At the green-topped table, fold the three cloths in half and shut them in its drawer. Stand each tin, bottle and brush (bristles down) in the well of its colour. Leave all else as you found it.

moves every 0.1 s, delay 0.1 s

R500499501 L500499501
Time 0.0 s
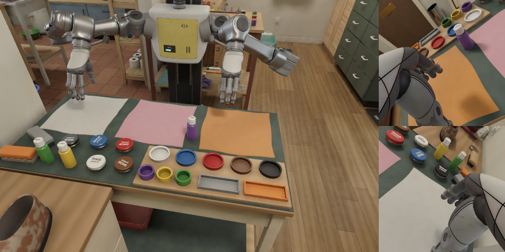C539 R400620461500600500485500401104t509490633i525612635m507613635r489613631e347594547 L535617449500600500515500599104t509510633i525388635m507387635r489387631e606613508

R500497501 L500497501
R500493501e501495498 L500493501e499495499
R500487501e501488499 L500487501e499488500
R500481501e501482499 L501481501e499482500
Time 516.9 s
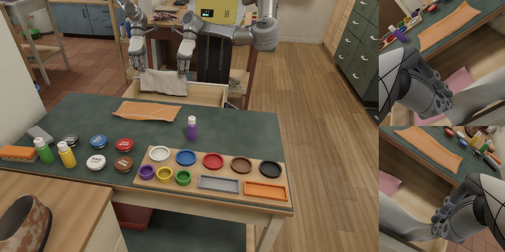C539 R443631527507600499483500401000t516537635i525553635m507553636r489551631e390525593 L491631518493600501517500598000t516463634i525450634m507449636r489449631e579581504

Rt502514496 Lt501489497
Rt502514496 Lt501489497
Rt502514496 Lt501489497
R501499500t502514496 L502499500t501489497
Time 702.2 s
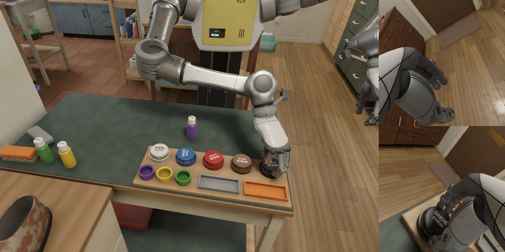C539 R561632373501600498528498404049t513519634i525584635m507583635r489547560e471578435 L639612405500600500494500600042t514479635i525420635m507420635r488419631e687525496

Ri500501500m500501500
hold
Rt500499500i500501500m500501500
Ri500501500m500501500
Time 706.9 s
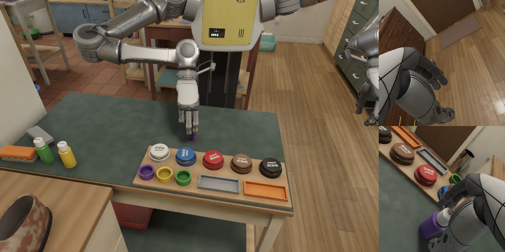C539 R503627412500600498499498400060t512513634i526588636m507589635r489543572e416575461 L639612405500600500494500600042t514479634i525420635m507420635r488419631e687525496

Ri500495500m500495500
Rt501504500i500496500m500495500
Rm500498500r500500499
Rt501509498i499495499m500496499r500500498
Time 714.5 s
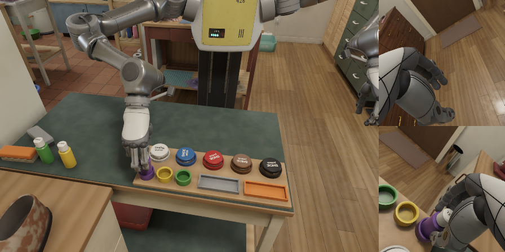C539 R469623368500600498494498400036t514525634i526577635m506577635r489546561e412566463 L639612405500600500494500600042t514479635i525420635m507420635r488419631e687525496

Rt499493500i500507500m501507500r500499506
Rt499494500r500499505
hold
hold
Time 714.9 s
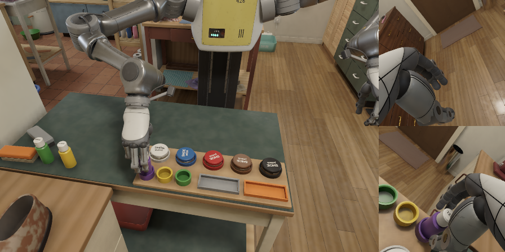C539 R469623368500600498494498400049t513518634i526584635m507584635r489544569e412566463 L639612405500600500494500600042t514479635i525420635m507420635r488419631e687525496

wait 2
R500494501t500498500i500502500m500502500
R499488501i500501500
R498481502t499497500i500503500m500503500
R496477502t500499500i500501500m500501500
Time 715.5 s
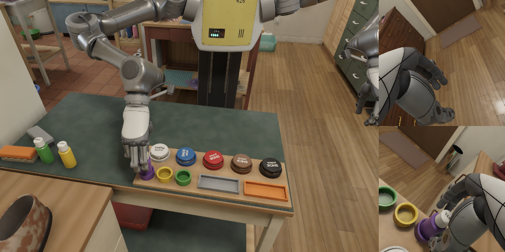C539 R469621368500600498494498400054t513516634i526586635m507586635r489544571e412565463 L639612405500600500494500600042t514479635i525420635m507420635r488419631e687525496

R487473503t500497500i500503500m500502500
R475473506
R466482508
R461491508500501500500e485489519
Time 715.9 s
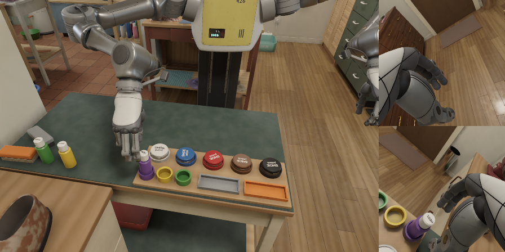C539 R464611370500600498494498400059t513513634i526588635m507588635r489544571e408559466 L639612404500600500494500600042t514479635i525420635m507420635r488419631e687525496

R458497509e484489520
R455498510500502500500
R455498510
R455498509500502500500
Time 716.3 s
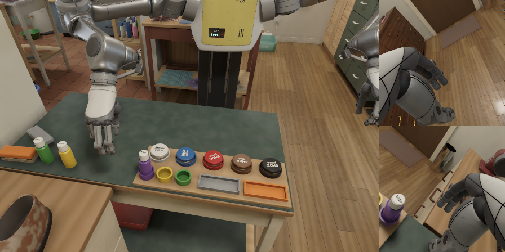C539 R446609373500600498492498400060t512513634i526589635m507588635r489544571e401554476 L638612405500600500494500600042t514479635i525420635m507420635r488419631e687525496

R455501510500502500500
R454502510500502500500
R455504510
R458505510500501500500
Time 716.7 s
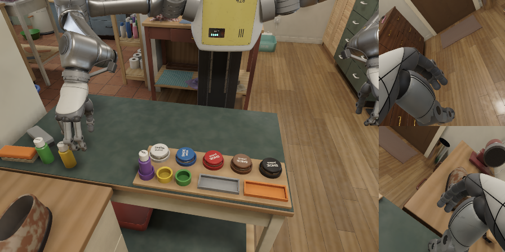C539 R427609377500600498490498401060t512513634i526589635m507588635r489544571e396552486 L638612405500600500494500600042t514479635i525420635m507420635r488419631e687525496

R463509509e495497512
R470513507e497498508
R479519505
R487523503
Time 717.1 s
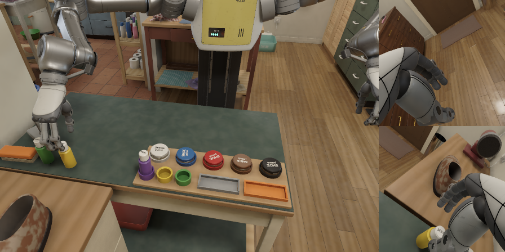C539 R413612380500600498489498401060t512513634i526589635m507588635r489544571e393550492 L638612405500600500494500600042t514479635i525420635m507420635r488419631e687525496

R494523502
R498521502
R500517501
R501512501
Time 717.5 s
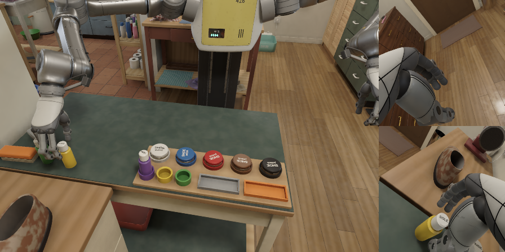C539 R408623380500600499489499401060t512513634i526589635m507588635r489544571e393554492 L638612405500600500494500600042t514479635i525420635m507420635r488419631e687526496

R501506501
hold
hold
hold
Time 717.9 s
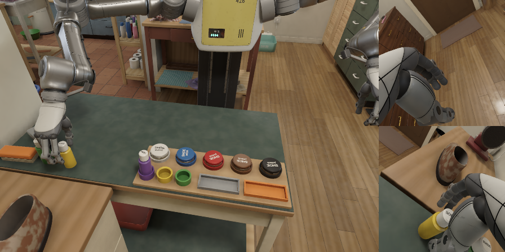C539 R408627380500600498489498401060t512513634i526589635m507588635r489544571e393556492 L638612405500600500494500600042t514479635i525420635m507420635r488419631e687526496

hold
hold
R501499501
hold
R501499501
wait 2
Rt501504500i500496500m500497500
Rt501506500i500495500m500495500
Ri500495500
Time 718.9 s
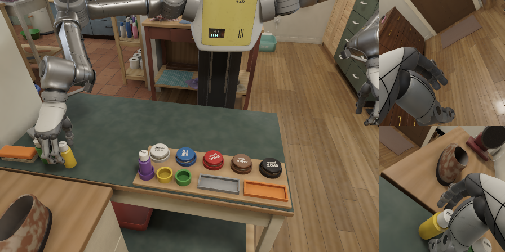C539 R408627380500600498489498401056t513515634i526587635m507587635r489544571e393556492 L638612405500600500494500600042t514479635i525420635m507420635r488419631e687526496

Rt500501500i500499500m499500500
Rt500507500i499496500m500497500r500500499
Rt500501500i500498500m500498500r500500501
Rt500505500i500497500m500497500r500499500
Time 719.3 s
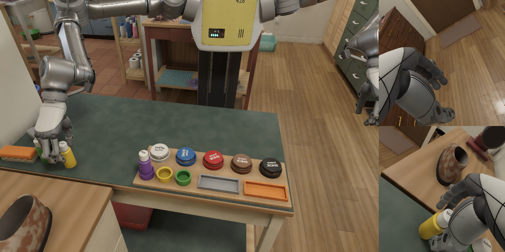C539 R408627380500600498489498401046t514520634i525582635m507583635r489544570e393556492 L638612405500600500494500600042t514479634i525420635m507420635r488419631e687526496

Rt500498500i500501500m500500501r500500501
Rt500502500i500497500m500497500
Rt501504500i500495500m500495500
Rt501504500m500495500
Rt501504500i500496500m500496500
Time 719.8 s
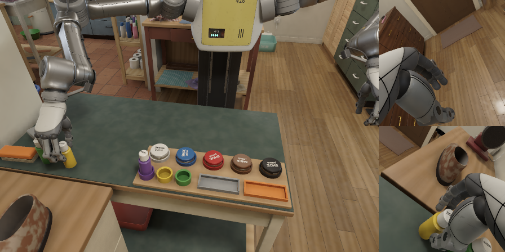C539 R408627380500600498489498401039t514524634i526578635m507578635r489544571e393556492 L638612405500600500494500600042t514479635i525420635m507420635r488419631e687526496

Rt500504500r500500499
Rt500499500i500499500r500499500
Rt500502500i500497500m500496500
Rt501504500i500495500m500495500
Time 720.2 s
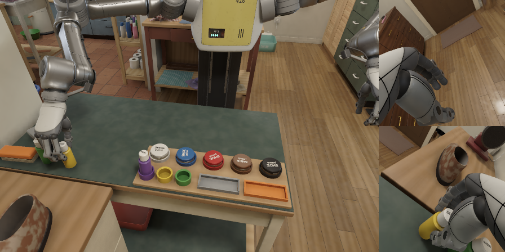C539 R408627380500600498489498401034t514526634i526575635m507575635r489543571e393556492 L638612405500600500494500600042t514479634i525420635m507420635r488419631e687526496

Rt501504500m500495500
Ri500499499m500499499r500501500
Rt501511498i499497499m500496498r500501498
Rt501518495i499493498m500492497r500500497
Rt502519495i499492498m499491497r500500497
Rt501519495i499490498m499489497r500500497
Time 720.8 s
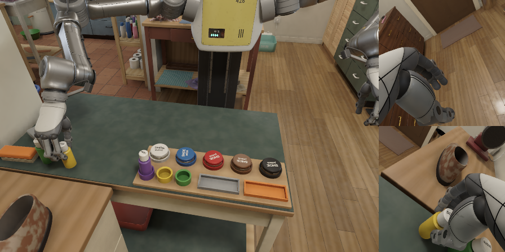C539 R408627380500600498489498401028t515529634i526572635m507573635r489544570e393556492 L638612405500600500494500600042t514479635i525420635m507420635r488419631e687526496

Rt501518495r500500497
Rt501519495r500500497
Rt501519494m500490496r500500497
Rt501518495r500501497
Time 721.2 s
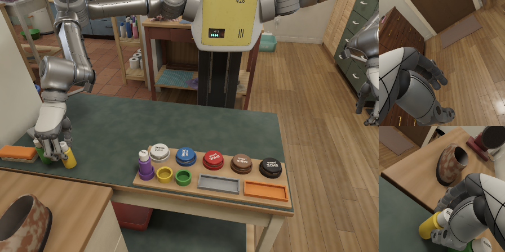C539 R408627380500600498489498401027t515529634i526571635m506572635r489543566e393556492 L638612405500600500494500600042t514479635i525420635m507420635r488419631e687526496

Rt501516496i499492498m500491497r500501497
R501496501t501516496m500492497r500501497
R501492501t501515496i498493498r500501498
R502486501t501515496
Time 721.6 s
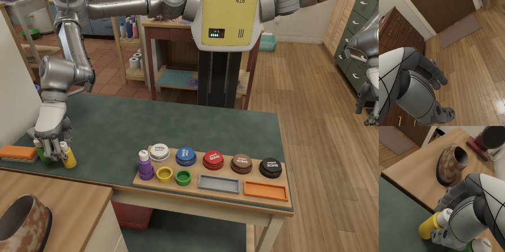C539 R408626380500600498489498401027t515529634i526571635m506572635r489545562e393556492 L638612405500600500494500600042t514479634i525420635m507420635r488419631e687526496

R504481502t500515496r500502499
R513478503t500515496i499493498
R525477504t500515496
R535479505500499500500t500516496
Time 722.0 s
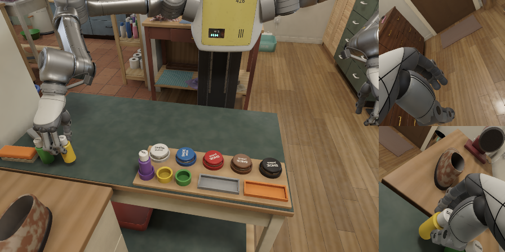C539 R410620381500600498489498401027t515528634i525571635m506572635r489547560e393553493 L638612405500600500494500600042t514479634i525420635m507420635r488419631e687526496

R539483505500498500500t500516496
R541487506t500516496
R541490507500498500500t500516496e504500490
R540491508t500516496e504500490
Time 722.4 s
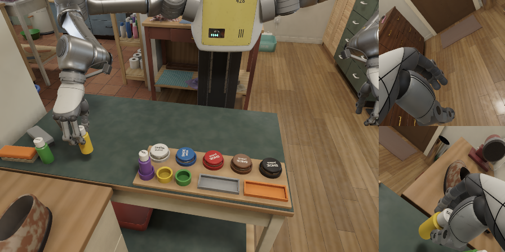C539 R426613383500600498490498400027t515528634i525571635m506572635r489547560e394551491 L638612405500600500494500600042t514479635i525420635m507420635r488419631e687526496

R540492508t500516496e505501488
R541494507501498499500t500516496
R541495504t500516496
R540496501500498500500t500516496
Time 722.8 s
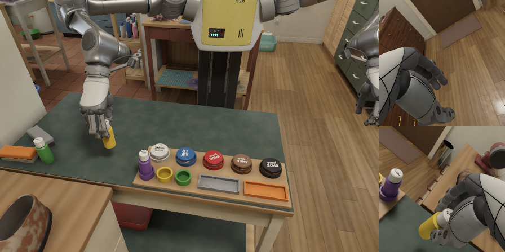C539 R443610386500600498492498400027t515528634i525571635m506572635r489547560e395552487 L638612405500600500494500600042t514479634i525420635m507420635r488419631e687525496

R541498498500498500500t500516496
R542498495500498500500t500516496
R543499494500498500500t500516496e519510469
R543499494500498500500t499516496e520507470
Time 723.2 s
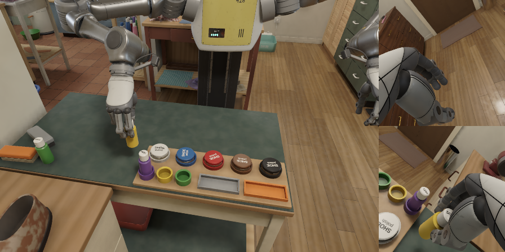C539 R460609385500600498495498400027t515528634i525571635m506572635r489547560e400556477 L638612405500600500494500600042t514479635i525420635m507420635r488419631e687525496

R540499494500498500500t499516496
R533500491500498500500t499516496
R526501485t499516496
R519505478500499499500t499516496
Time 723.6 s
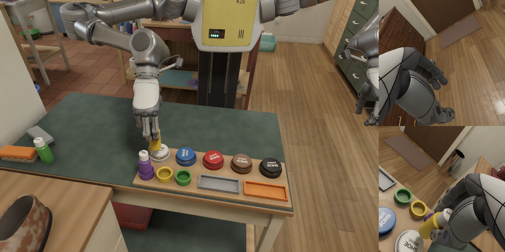C539 R477609381499600499498499400027t515528634i526571635m506572635r489547560e409559466 L639612405500600500494500600042t514479635i525420635m507420635r488419631e687526496

R512508473t499516496
R505510475499499500500t499516496
R501511481t499516496
R498510487t499516496
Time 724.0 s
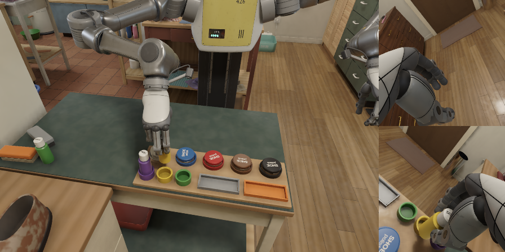C539 R483613371500600499499499400027t515528634i526571635m506572635r489547560e417563458 L639612404500600500494500600042t514479635i525420635m507420635r488419631e687526496

R498508492t499516496
R498505496t499516496
R499502499t499516496
R500500501t499516496
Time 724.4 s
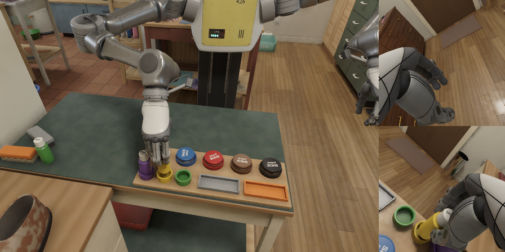C539 R483617366500600499499499400027t515528634i526571635m506572635r489547560e419565456 L639612405500600500494500600042t514479635i525420635m507420635r488419631e687526496

Rt499516496
Rt498516496
Rt498516496
Rt498516496
R499499501t498516496
Rt498516496
Rt498516496
R499499501t498516496
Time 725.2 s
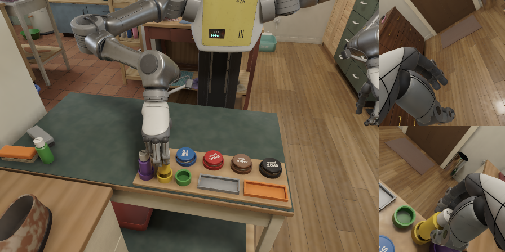C539 R483617366500600498499498400027t515528634i526571635m506571635r489547560e419566456 L639612405500600500494500600042t514479635i525420635m507420635r488419631e687526496

Rt498516496
Rt498516496
R499501501t498516496
R499503501t498516495
R500505501t498516495
R500506501t498516496
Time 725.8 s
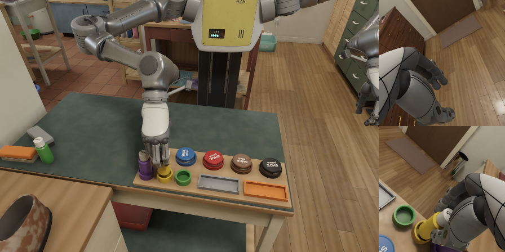C539 R483618366500600498499498400027t515528634i526571635m506572635r489547560e419566456 L639612405500600500494500600042t514479635i525420635m507420635r488419631e687526496

R499507501t498517496i499492498
R499508501t498518495m500491497e502502499
R499507501t498519495
R499505501t498518495
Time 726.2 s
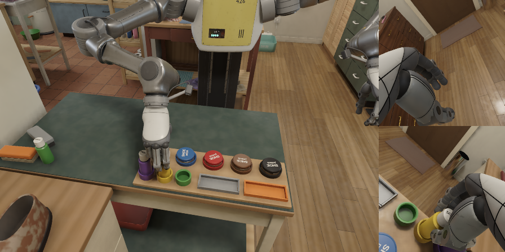C539 R483622366500600498499498400027t515528634i526571635m506571635r489547560e419567456 L639612405500600500494500600042t514479635i525420635m507420635r488419631e687526496

R499504502t498517495
R499502501t497517495m500492497
Rt497516495
Rt497516496i499493498
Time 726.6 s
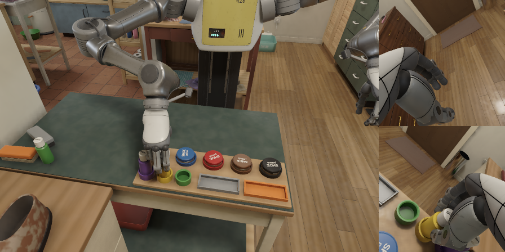C539 R483623366500600498499498400027t515529634i526571635m507572635r489547560e419568456 L639612405500600500494500600042t514479635i525420635m507420635r488419631e687525496

R500499502t497516496
Rt497517495i499492498
Rt498513497i499494499m500494498
R499499501t499504499i499498499m500498499
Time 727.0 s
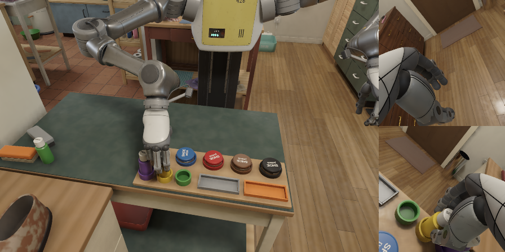C539 R483624366500600498499498400027t515528634i526571635m507572635r489547560e419568456 L639612405500600500494500600042t514479635i525420635m507420635r488419631e687525496

Rt500499500i500501500m500501500
hold
Rt500499500i500501500m500501500
Ri500501500m500501500
